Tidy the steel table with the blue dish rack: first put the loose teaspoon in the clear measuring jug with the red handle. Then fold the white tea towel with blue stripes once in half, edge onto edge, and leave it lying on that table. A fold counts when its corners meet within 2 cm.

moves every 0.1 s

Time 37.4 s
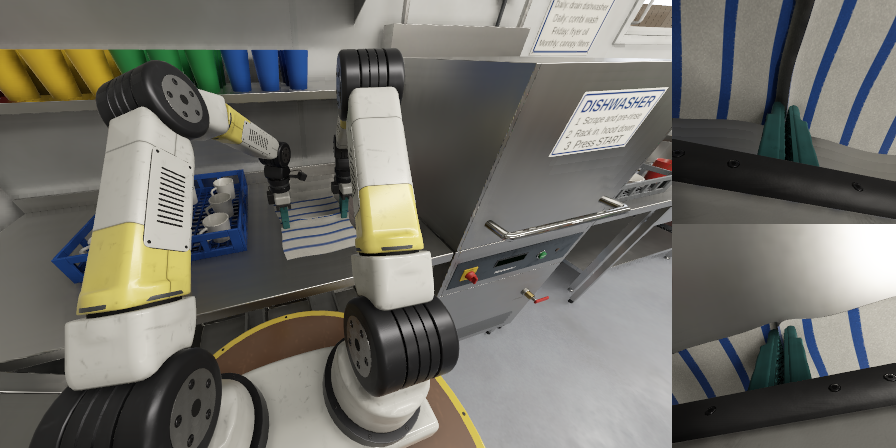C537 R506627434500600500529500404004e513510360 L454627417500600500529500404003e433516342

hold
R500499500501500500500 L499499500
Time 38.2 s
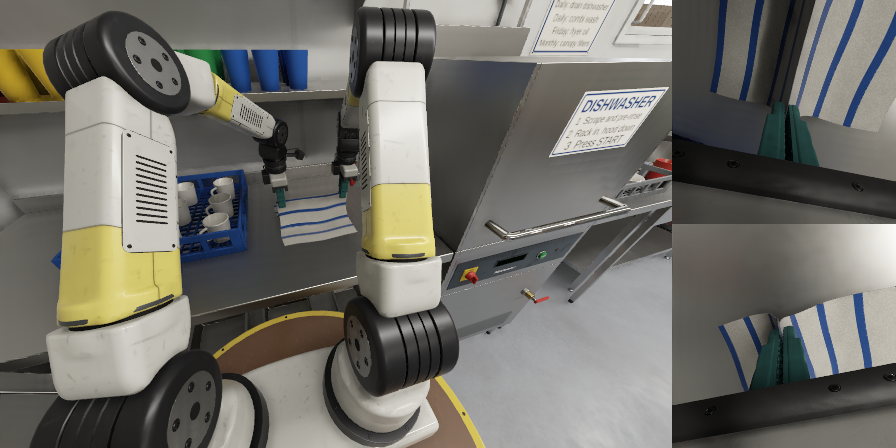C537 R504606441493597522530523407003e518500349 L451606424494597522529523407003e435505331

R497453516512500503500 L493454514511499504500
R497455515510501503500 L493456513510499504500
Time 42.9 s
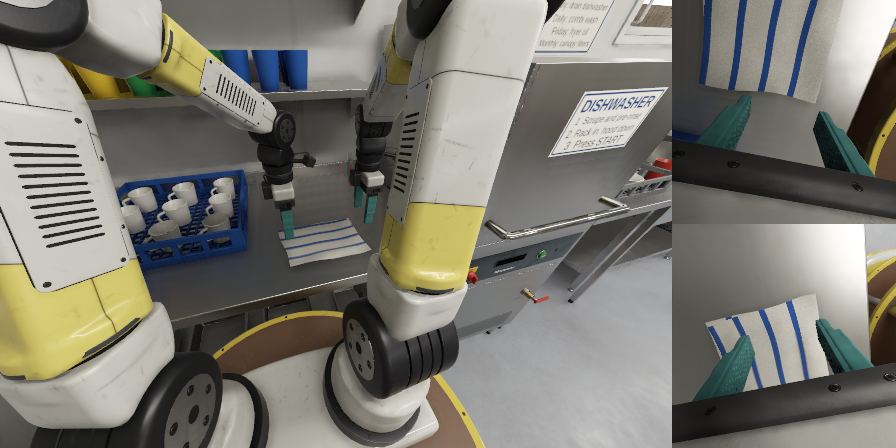C536 R519597397499600504530504405070e530485318 L465597379499600504530504405070e436488304

R495478513496500499500 L496478513496500499500
R497486508 L497486508
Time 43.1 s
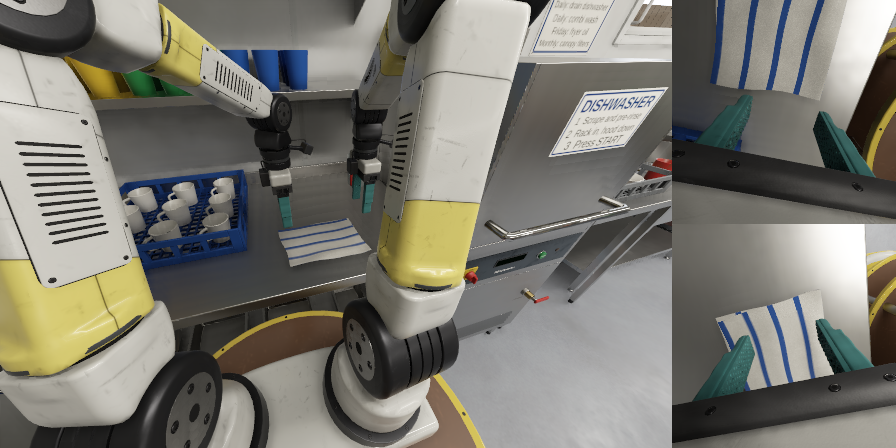C537 R518592400500600501530501405070e528485320 L464592382500600501530501405070e435489306

R499493503499500500500 L498493503499500500500
R499498500 L499498500
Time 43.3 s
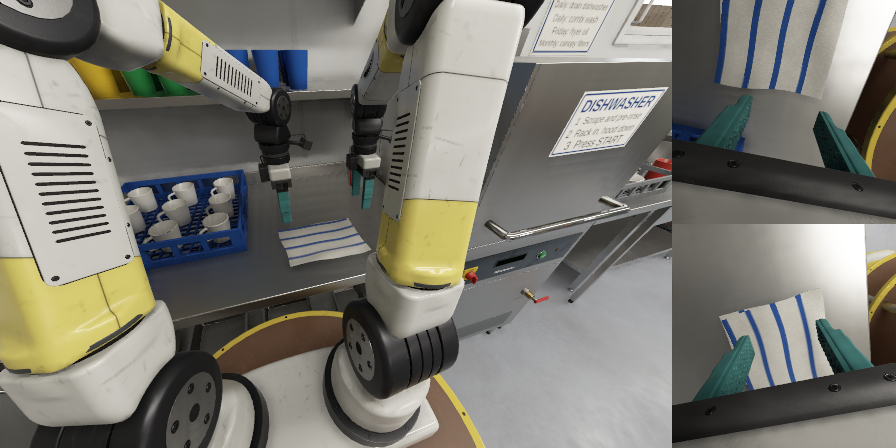C537 R518590401500600500530500405070e528485321 L464590383500600500530500405070e435489306

hold
hold
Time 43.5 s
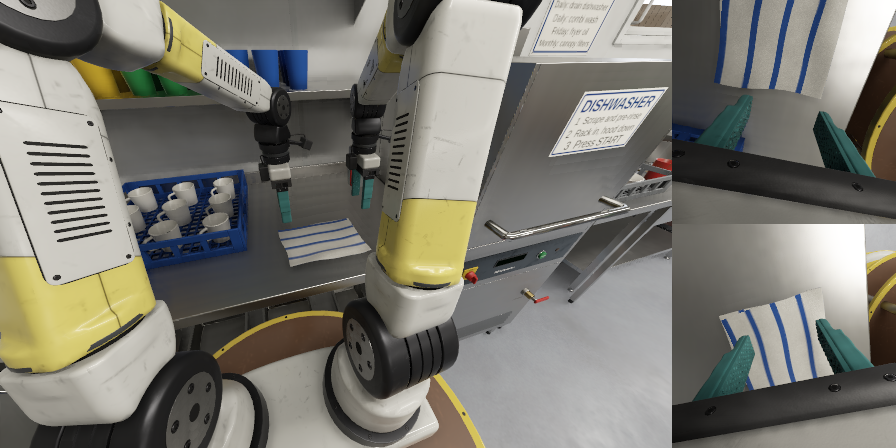C537 R517590401500600500530500405070e528485321 L464590384500600500530500405070e435489307

R500499499
hold
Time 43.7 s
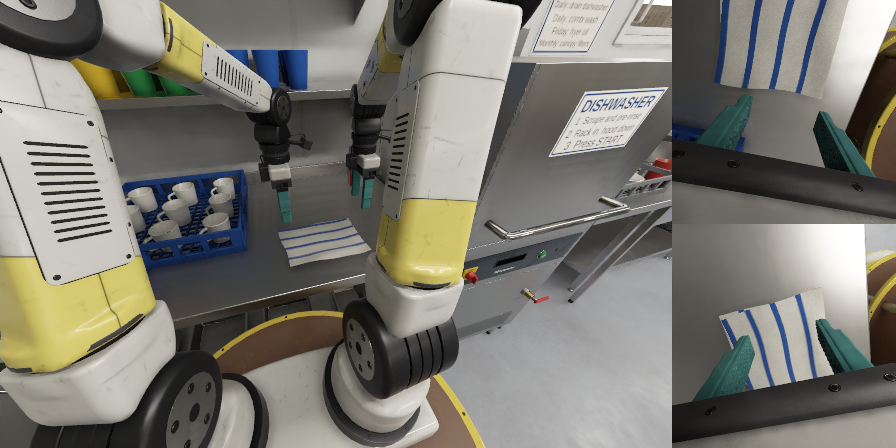C536 R517590401500600500530500405070e528485321 L464590384500600500530500405070e435489307

hold
hold
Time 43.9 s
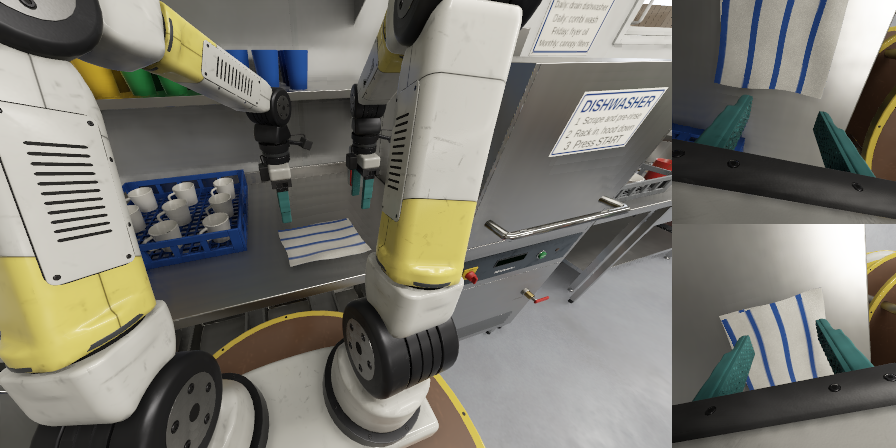C537 R517590401500600500530500405070e528486321 L464590384500600500530500405070e435489307

hold
hold
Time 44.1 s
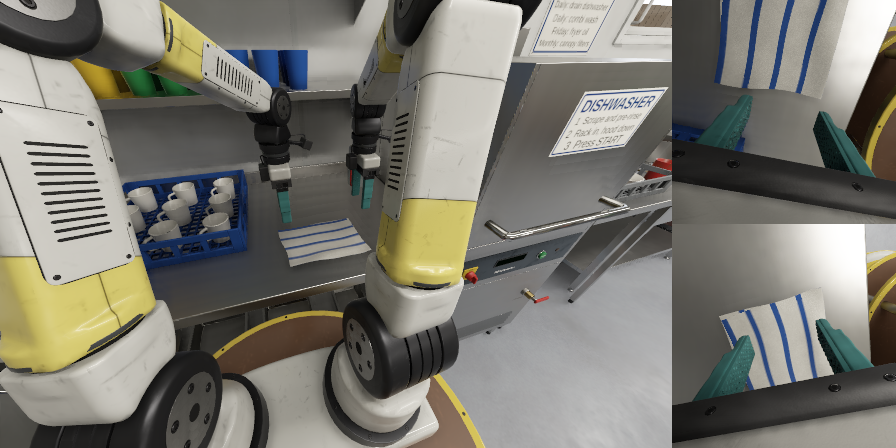C537 R517590401500600500530500405070e528486321 L464590384500600500530500405070e435489307

done
